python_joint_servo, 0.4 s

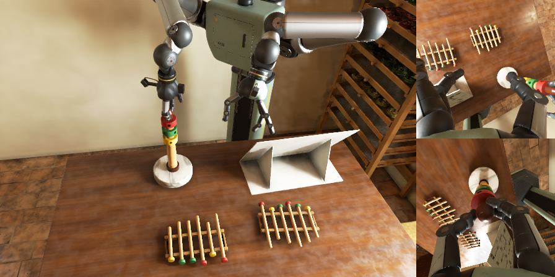R joints 125 -6 -123 68 -72 46 -46, 580 22 339, -2 -3 -100, -90 -44 3, 24, tips 0 -22 144, 23 10 146, 0 19 146, -23 85 142. L joints 150 56 -128 125 -71 6 -93, 536 295 404, 50 0 -87, 33 -92 19, 81, tips 0 51 145, 23 -102 129, 0 -48 146, -23 -103 129. Torso joints 731. Base. Camera 1223 644 1036, -60 -42 -68, -59 81 2
right.servo_j([2.175, -0.106, -2.144, 1.188, -1.259, 0.795, -0.796])
right.gripper.move(0.024)
right.move_thumb(0.000, -0.022, 0.144)
right.move_index(0.023, 0.010, 0.146)
right.move_middle(0.000, 0.019, 0.146)
right.move_ring(-0.023, 0.085, 0.142)
left.servo_j([2.609, 0.977, -2.227, 2.175, -1.239, 0.109, -1.626])
left.gripper.move(0.081)
left.move_thumb(0.000, 0.051, 0.145)
left.move_index(0.023, -0.102, 0.129)
left.move_middle(0.000, -0.048, 0.146)
left.move_ring(-0.023, -0.103, 0.129)
torso.move(0.731)
base.move(0.000, 0.000, 0.000)

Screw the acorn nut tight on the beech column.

right.servo_j([2.145, -0.105, -2.130, 1.130, -1.284, 0.803, 0.092])
right.gripper.move(0.009)
right.move_thumb(0.000, 0.001, 0.135)
right.move_index(0.023, -0.007, 0.138)
right.move_middle(0.000, -0.001, 0.138)
right.move_ring(-0.023, 0.081, 0.144)
left.servo_j([2.608, 0.977, -2.228, 2.172, -1.238, 0.109, -1.629])
left.move_thumb(0.000, 0.050, 0.144)
left.move_index(0.023, -0.102, 0.130)
left.move_middle(0.000, -0.049, 0.146)
left.move_ring(-0.023, -0.102, 0.129)
